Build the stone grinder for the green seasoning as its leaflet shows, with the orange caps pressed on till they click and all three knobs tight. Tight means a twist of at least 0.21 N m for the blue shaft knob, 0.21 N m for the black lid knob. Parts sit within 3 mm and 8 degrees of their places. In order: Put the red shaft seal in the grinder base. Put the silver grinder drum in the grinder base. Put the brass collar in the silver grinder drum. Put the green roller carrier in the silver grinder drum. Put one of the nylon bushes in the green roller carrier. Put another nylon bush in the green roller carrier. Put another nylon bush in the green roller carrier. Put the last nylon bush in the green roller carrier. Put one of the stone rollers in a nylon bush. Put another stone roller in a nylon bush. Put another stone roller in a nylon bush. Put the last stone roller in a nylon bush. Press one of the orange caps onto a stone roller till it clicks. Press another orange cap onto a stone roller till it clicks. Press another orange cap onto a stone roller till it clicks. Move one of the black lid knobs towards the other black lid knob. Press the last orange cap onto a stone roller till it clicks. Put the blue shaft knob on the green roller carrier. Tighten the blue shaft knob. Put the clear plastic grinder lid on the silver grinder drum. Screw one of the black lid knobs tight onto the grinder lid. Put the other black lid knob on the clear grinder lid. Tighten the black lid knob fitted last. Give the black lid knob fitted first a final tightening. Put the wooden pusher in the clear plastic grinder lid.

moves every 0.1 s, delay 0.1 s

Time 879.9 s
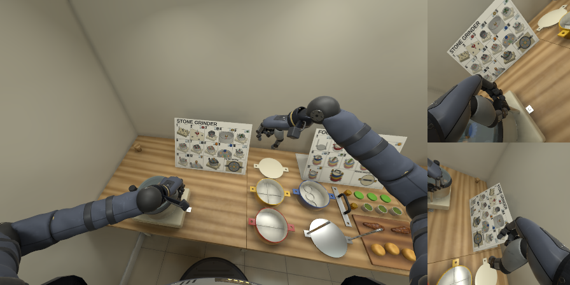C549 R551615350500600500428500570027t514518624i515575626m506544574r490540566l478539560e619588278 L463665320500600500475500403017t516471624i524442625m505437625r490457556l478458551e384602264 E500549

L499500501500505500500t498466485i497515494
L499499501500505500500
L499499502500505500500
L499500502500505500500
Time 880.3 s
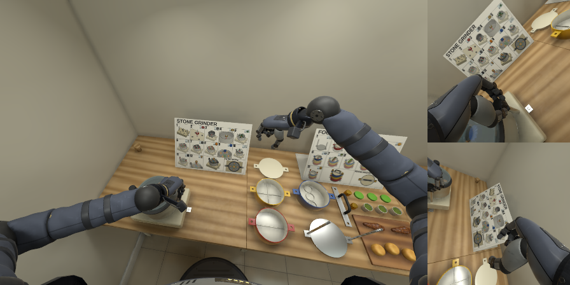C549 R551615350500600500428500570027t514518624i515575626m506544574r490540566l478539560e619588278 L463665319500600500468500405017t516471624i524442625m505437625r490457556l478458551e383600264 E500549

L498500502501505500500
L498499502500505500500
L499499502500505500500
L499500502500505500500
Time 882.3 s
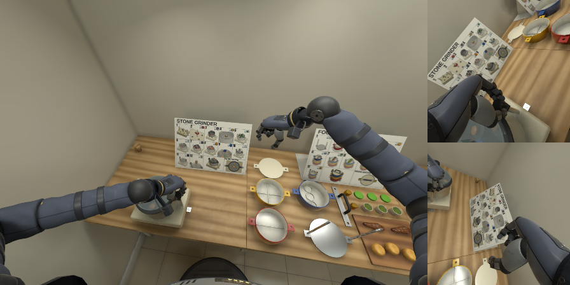C549 R551614350500600500428500570027t514518624i515575626m506544574r490540566l478539560e619588278 L463665319500600499439499421017t515471624i523442625m505437625r490457556l478458551e379592267 E500549

Lt497466485i499513495m500518491
hold
hold
L499500503500502500500
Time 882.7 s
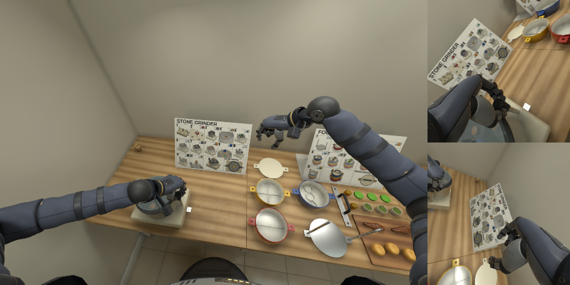C549 R551614350500600500428500570027t514518624i515575626m506544574r490540566l478539560e619588278 L463665320500600500439500421017t515471624i525443625m507437625r490457556l478458551e379592267 E500549

L499500503500504500500i497511496
L499499503501505500500
L499499504501506500500
L499499504500506500500
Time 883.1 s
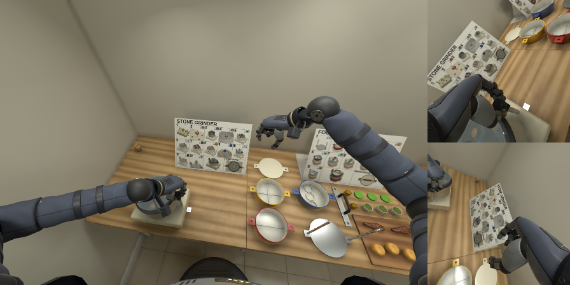C549 R551615350500600500428500570027t514518624i515575626m506544574r490540566l478539560e619588278 L463665319500600500434500425017t513471624i525443625m507436625r490457556l478458551e379591268 E500549

L500499504500505500500
L500499504501505500500
L500499504501506500500
hold
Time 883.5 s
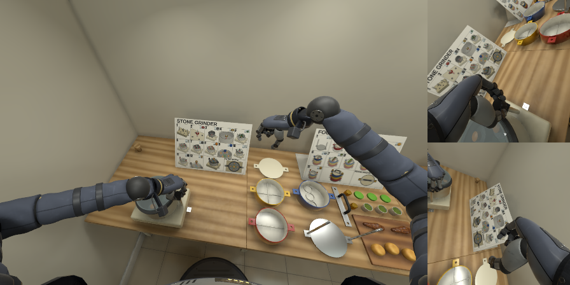C549 R551614350500600500428500570027t514518624i515575626m506544574r490540566l478539560e620588278 L463665319500600500429500430017t513472624i525443625m507437625r490457556l478458551e379589269 E500549

Lt499465485i497510496
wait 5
L500500501500500500500t500465484m498519490
hold
hold
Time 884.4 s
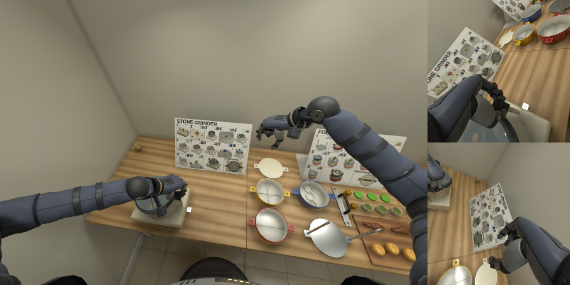C549 R551615350500600500428500570027t514518624i515575626m506544574r490540566l478539560e620588278 L463665319500600500427500431016t513471624i524443625m506436625r490457556l478458551e379589269 E500549

hold
Lt501475491i498507497m500514493
Lt500493498i499502499m500505498
Lt500501500i500499500m500499500
Lt500502500i500498500m500498500
Lt500502500i500497500m500497500
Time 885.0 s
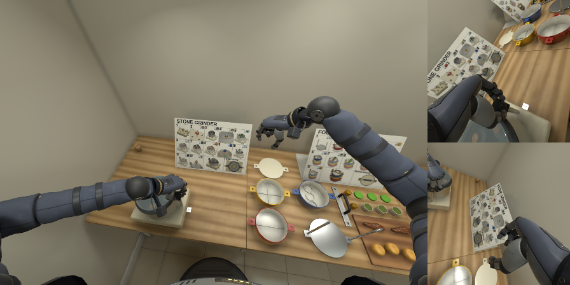C549 R551615350500600500428500570027t514518624i515575626m506544574r490540566l478539560e619588278 L463665319500600500427500431020t513474624i524442625m505435625r490457556l478458551e379589269 E500549

Lt500503500i500495500m500496500
Lt501507500i501485500m501492500r500500503l500500503
Lt501507500i500487500m501494500r500501504l501502505
Lt501503500i499492500r501504505l501503504
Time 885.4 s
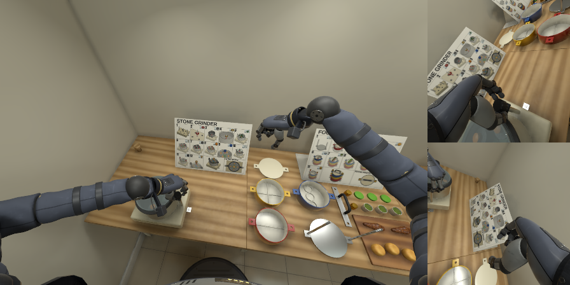C549 R551615350500600500428500570027t514518624i515575626m506544574r490540566l478539560e620588278 L463665319500600500427500431034t514479624i525431625m505429625r490457558l478458553e379589269 E500549

Lt501500500r500502505l501502504
Lt501498500r500499504l500501504
Lr500499503l500500503
L500500500500498500500r500500502
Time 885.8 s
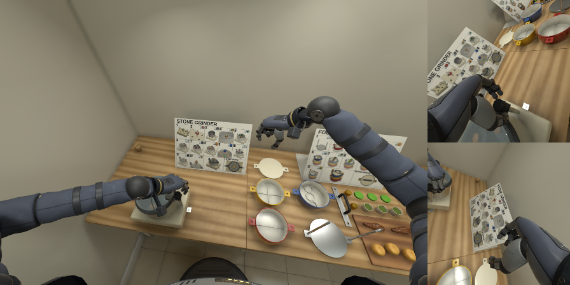C549 R551615350500600500428500570027t514518624i515575626m506544574r490540566l478539560e620588278 L463665319500600500427500431038t515480624i523427625m506427625r490459564l479461558e379589269 E500549

L500500501500492500500l500500501
L500500502500485500500m501500501r500501501
L500499502501481500500
L499499501501481500500
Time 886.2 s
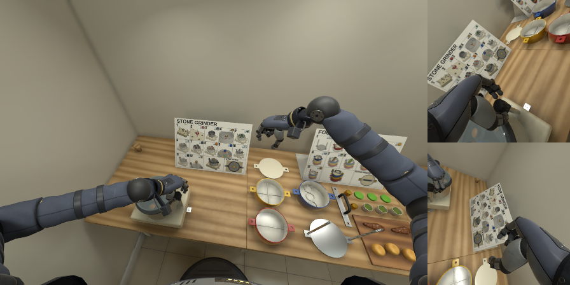C549 R551615350500600500428500570027t514518624i515575626m506544574r490540566l478539560e620588278 L463665320500600500439500421038t515480624i523427625m506427625r490460566l479461560e379591267 E500549

L500500500500481500500
L500500500500481501500
L500500500500481501500
L500500500500481500500
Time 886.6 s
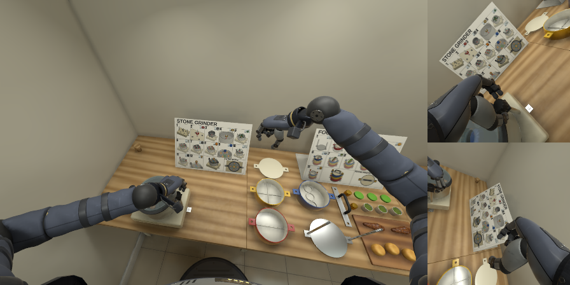C549 R551615350500600500428500570027t514518624i515575626m506544574r490540566l478539560e620588278 L463665320500600500464500407038t515480624i523427625m507427626r490460566l479461560e382598264 E500549

L500500500500481500500e511514500
L500500500500481501500e512513501
L500500500500481501500e513515500
L500500500500483500500e513514500
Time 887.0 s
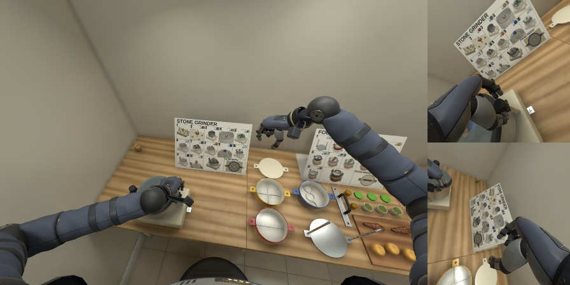C549 R551615350500600500428500570027t514518624i515575626m506544574r490540566l478539560e620588278 L463665320500600500496500400038t515480624i523427625m507427626r490460566l479461560e388606263 E500549

L500500500500490500500
L500500500
hold
hold
Lt500496501i500504501m500506500
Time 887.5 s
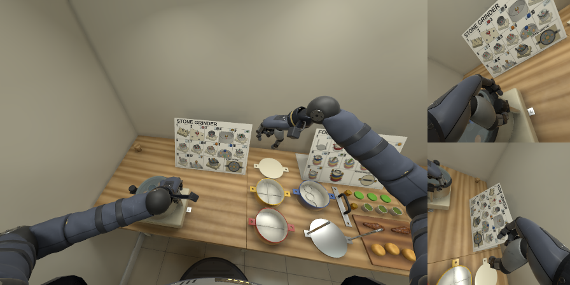C549 R551615350500600500428500570027t514518624i515575626m506544574r490540566l478539560e620588278 L463665320500600500505500400038t515480624i523427625m507427626r490460566l479461560e390608263 E500549

hold
Lt500496500i500505500m500506499
Lt500494500i500507500m500506500
Li500506500m500505500
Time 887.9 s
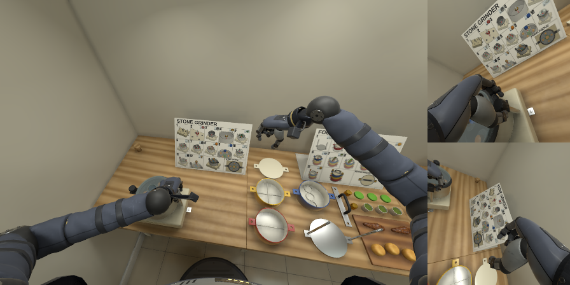C549 R551615350500600500428500570027t514518624i515575626m506544574r490540566l478539560e620588278 L463665320500600500505500400028t515476625i523432626m507433625r490460566l479461560e390608263 E500549

Lt500500499i500506500m500505500
Lt500501499i500506499m500500499
Li500506499
Lt500499500i500502500m499502499
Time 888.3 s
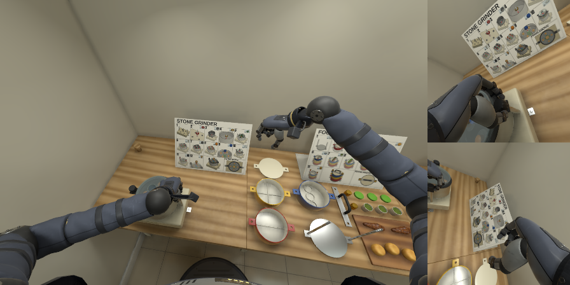C549 R551615350500600500428500570027t514518624i515575626m506544574r490540566l478539560e620588278 L463665320500600500505500400024t515476624i524439625m507436625r490460566l479461560e390608263 E500549

Lt501485497i499505498m499508498r500499499l500500499
Lt502477494i498509497m499511496r500500497l501500497
Lt502475492i498511496m500512495
Lt502475492i498512496m500513495r500500497l501499497
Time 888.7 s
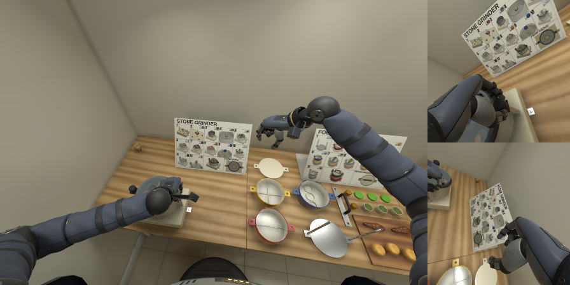C549 R551615350500600500428500570027t514518624i515575626m506544574r490540566l478539560e620588278 L463665320500600500505500400019t515473624i524440625m506437625r490460564l479461558e390608263 E500549

Lr500500497l501500497
Lt501474491i498512495m499514494r500500497l500500498
Lt502470489i498513495m499515493r500500497l500500498
Lt502467487i497515494m499517492r500499497l500500498
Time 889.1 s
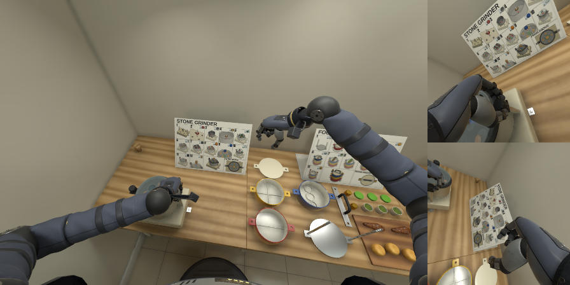C549 R551615350500600500428500570027t514518624i515575626m506544574r490540566l478539560e620588278 L463665320500600500505500400019t516473624i524441625m507438625r490460560l479461555e390608263 E500549

Lt502466485i497515493l500499498
L500500500500503500500m498517491r500499498l500499498
L500500500500506500500t502466486
L500499500500507500500
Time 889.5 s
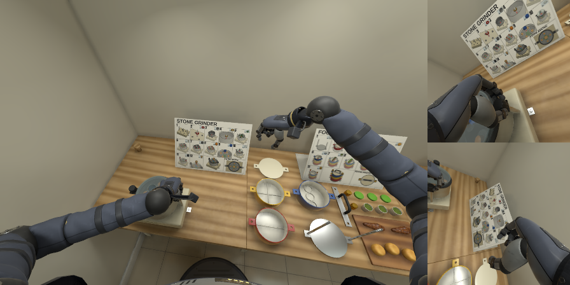C549 R551615350500600500428500570027t514518624i515575626m506544574r490540566l478539560e620588278 L463665320500600500501500400017t517472624i524441625m505438625r490459557l479460552e389607263 E500549

L499499500500507500500i497515494r499499499l500499499
L499499500500507500500
L499499500500507500500
L499499500500507500500t499467486r500498499
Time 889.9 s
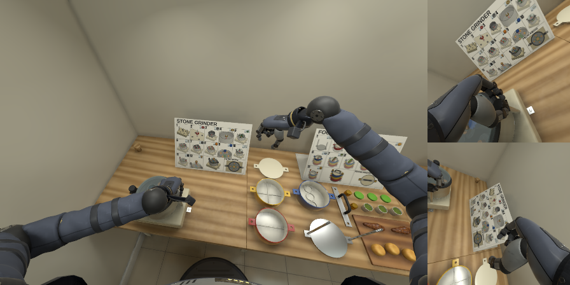C549 R551615350500600500428500570027t514518624i515575626m506544574r490540566l478539560e619588278 L463665320500600500492500400017t518472624i524441625m504438624r490458556l478459551e387606263 E500549

L499499500500507500500
L499499501501507500500
L499499501501507500500
L499499501500507500500t497468486m501517492
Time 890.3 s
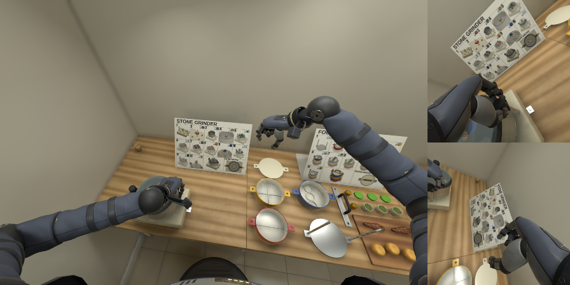C549 R551615350500600500428500570027t514518624i515575626m506544574r490540566l478539560e619588278 L463665320500600500482500402016t518471624i525442625m504438625r490457556l478459551e385603263 E500549

L499499501500507500500
L499499501500507500500
L499499501500507500500
L499499502500507500500t496468486m502518491
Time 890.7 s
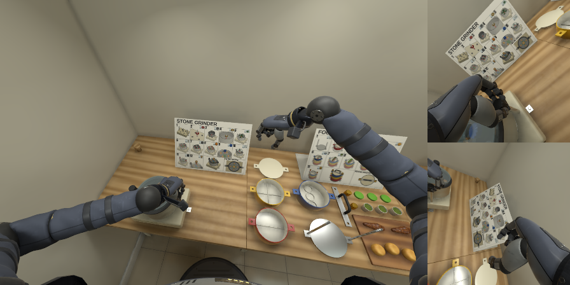C549 R551615350500600500428500570027t514518624i515575626m506544574r490540566l478539560e619588278 L463665320500600500472500404016t518471624i525442625m503438625r490457556l478459551e384601263 E500549

L499499502500507500500
L499499502500507500500
L499499501500507500500
L499499501501507500500t496467486m499517492
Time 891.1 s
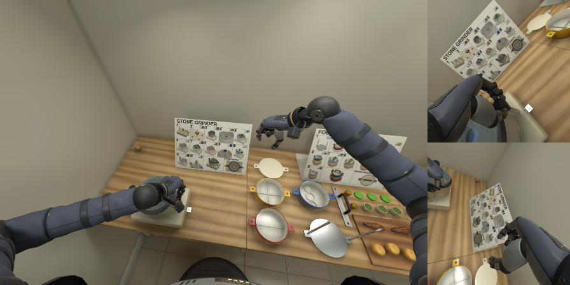C549 R551615350500600500428500570027t514518624i515575626m506544574r490540566l478539560e619588278 L463665320500600499461499408017t517472624i525442624m506438625r490457556l478459551e382598264 E500549

L499499501501507500500
L499499502500507500500
L498499502500507500500
L498499502500507500500
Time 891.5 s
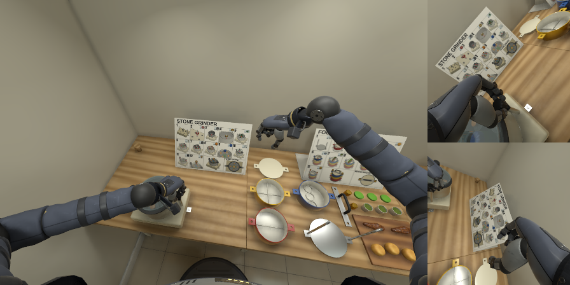C549 R551614350500600500428500570027t514518624i515575626m506544574r490540566l478539560e619588278 L463665320500600500453500412017t515472624i525443624m506437625r490457556l478459551e381597265 E500549

L498499503500507500500m500519491e497491505
L498499503500507500500e497491506
L498499503500507500500
L499499502500507500500i496512495m497517492
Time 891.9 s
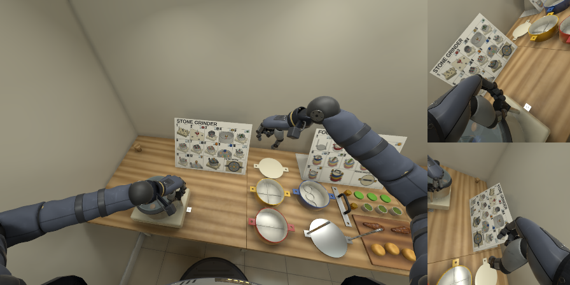C549 R551614350500600500428500570027t514518624i515575626m506544574r490540566l478539560e620588278 L463665320500600499443500418017t514472624i525443624m509437625r490457556l478459551e380593266 E500549

L499499503501507500500
L498499503501507500500
L498499504500507500500t501467486m498519491
L498500504500507501500
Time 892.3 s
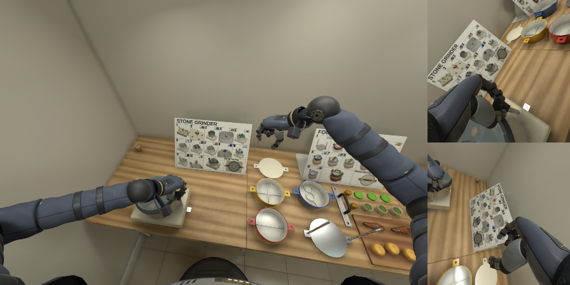C549 R551614350500600500428500570027t514518624i515575626m506544574r490540566l478539560e619588278 L463665320500600500436500423017t513472624i523443624m507437625r490457556l478459551e379592267 E500549

L498499504501506501500
L498499504501504500500
hold
hold
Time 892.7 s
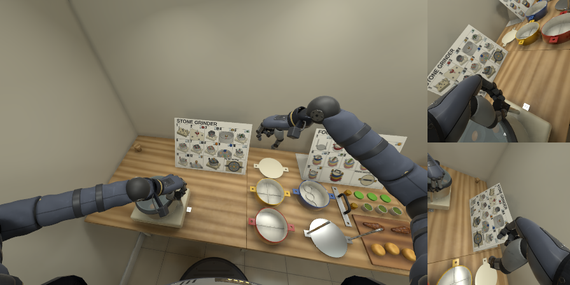C549 R551614350500600500428500570027t514518624i515575626m506544574r490540566l478539560e619588278 L463665319500600500431500428017t514472624i523442625m506437625r490457556l478459551e379590268 E500549

L500500501500500500500
hold
hold
hold
L500500500
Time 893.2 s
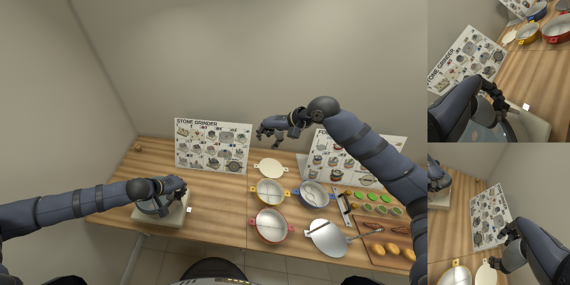C549 R551614350500600500428500570027t514518624i515575626m506544574r490540566l478539560e620588278 L463665319501600500431500428017t514472624i523443624m506437625r490457556l478459551e379590268 E500549

hold
Lt502467486m500520490
hold
Lt502470489i498511495m499518491
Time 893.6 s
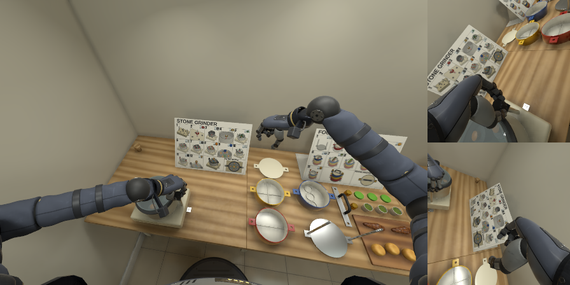C549 R551614350500600500428500570027t514518624i515575626m506544574r490540566l478539560e620588278 L463665319500600500431501428018t513472624i523443624m509437625r490457556l478459551e379590268 E500549

Lt501486496i499505498m496509496
Lt501500500i500499500m497501500
Lt501502500i500498500m499499500
Lt501502500i500496500m499497500
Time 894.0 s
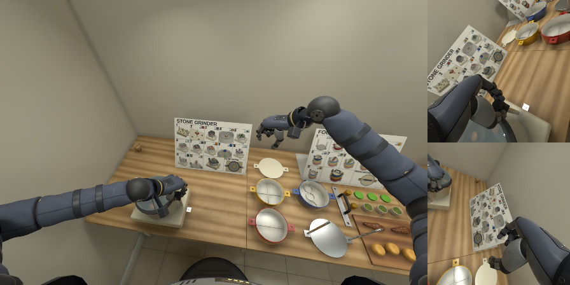C549 R551614350500600500428500570027t514518624i515575626m506544574r490540566l478539560e619588278 L463665319500600500431500428021t513475624i523442624m508435626r490457556l478459551e379590268 E500549

Lt500503499i500496500m499496499
Lt501507500i500487501m499491500r500501502l500501502
Li501488501m499493500r500502506l500502505
Lt502502501r500501504l500501504
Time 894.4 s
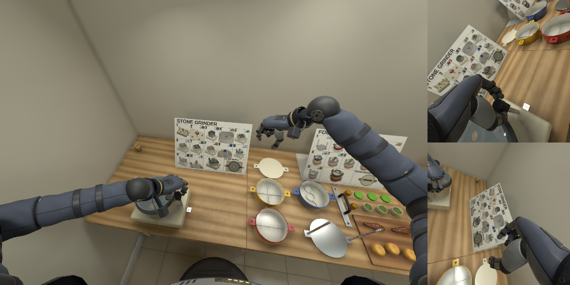C549 R551614350500600500428500570027t514518624i515575626m506544574r490540566l478539560e620588278 L463665319500600500431500428037t514481624i523430625m507427625r490458558l478460553e379590268 E500549

Lr500503504
Lr500502504l500500502
hold
hold
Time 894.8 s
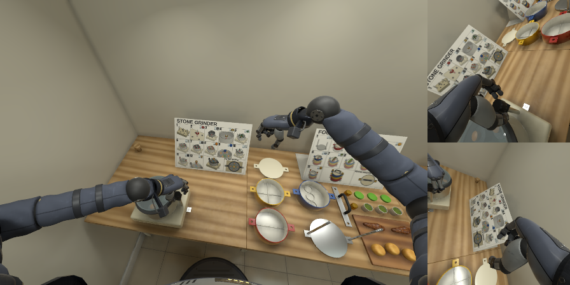C549 R551614350500600500428500570027t514518624i515575626m506544574r490540566l478539560e620588278 L463665319500600500431500428039t515480625i524427625m506426625r490460563l478460556e379590268 E500549

L499500501500495500500r500500502l501500502
L498500503500487501500
L499499503500483501500r500499501
L500499501500482500500r500499501l500500501
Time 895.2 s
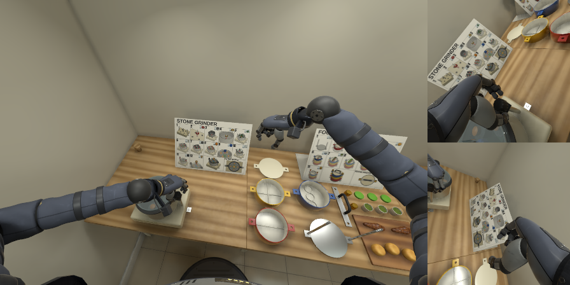C549 R551614350500600500428500570027t514518624i515575626m506544574r490540566l478539560e620588278 L463665320500600500440500420038t515480625i524427625m506426625r490460566l479460558e379592266 E500549

L500499500500482500500
L500500500500482500500l500501501
L500500500500482500500
L500500500500482500500
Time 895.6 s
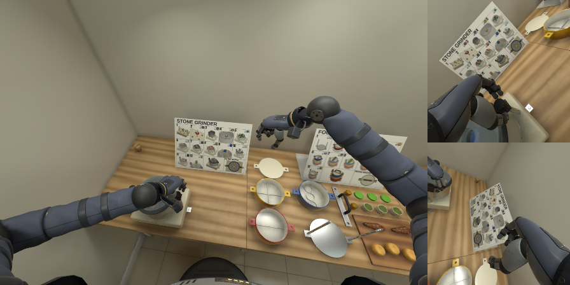C549 R551614350500600500428500570027t514518624i515575626m506544574r490540566l478539560e620588278 L463665320500600500464500407038t515480625i524427625m506426625r490460566l478461559e382598264 E500549

L501500500500482500500
L500500499500482501500
L500500500501482501500e512513501
L501500499500483500500
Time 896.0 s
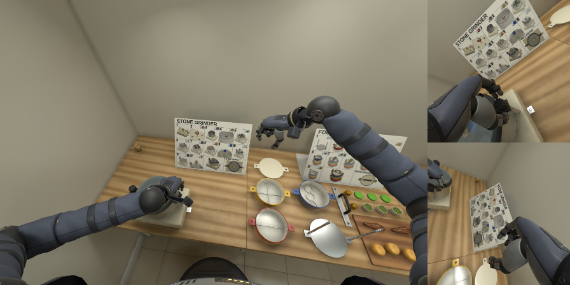C549 R551614350500600500428500570027t514518624i515575626m506544574r490540566l478539560e620588278 L463665320500600500491500400038t515480625i524427625m506426625r490460566l478461560e386605262 E500549

L500500500500488500500
hold
hold
Lt500498500i500501500m500501500
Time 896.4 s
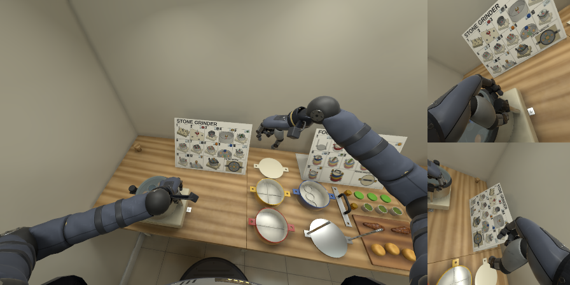C549 R551615350500600500428500570027t514518624i515575626m506544574r490540566l478539560e620588278 L463665320500600500505500400038t515480625i524427625m506426625r490460566l478461560e390608263 E500549

Lt500494500i500505500m500505500
hold
Lt500495500i500505500m500505500
Lt500495500i500505500m500505500
Lt500498500i500505500m500505500
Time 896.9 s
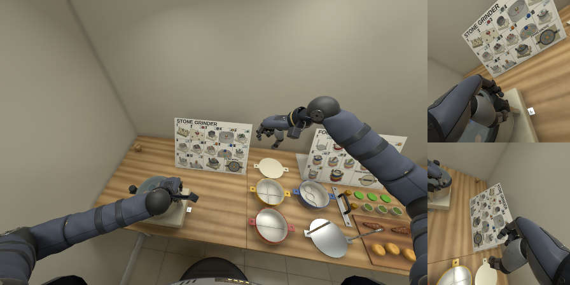C549 R551615350500600500428500570027t514518624i515575626m506544574r490540566l478539560e620588278 L463665320500600500505500400027t515474625i524433625m506432625r490460566l478461560e390608263 E500549

L500500500t500501500i500505500m500505500
Li500505500m500501500
Li500505500
Lt500496499i500501499m500502499
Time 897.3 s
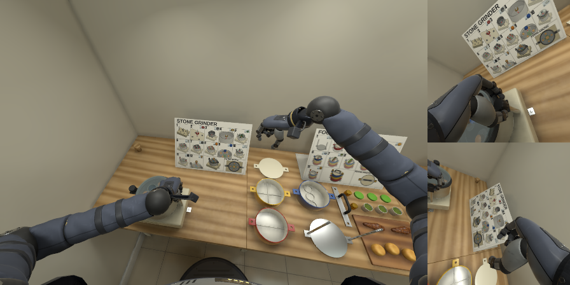C549 R551615350500600500428500570027t514518624i515575626m506544574r490540566l478539560e620588278 L463665320500600500505500400023t515475625i524438626m506435626r490460566l478461560e390608263 E500549

Lt501482495i499506497m500509497r500500498l500500499
Lt503471490i498512495m499513494r500500497l501500497
Lt503473491r500500497
Lm499513495r500500497l501499497
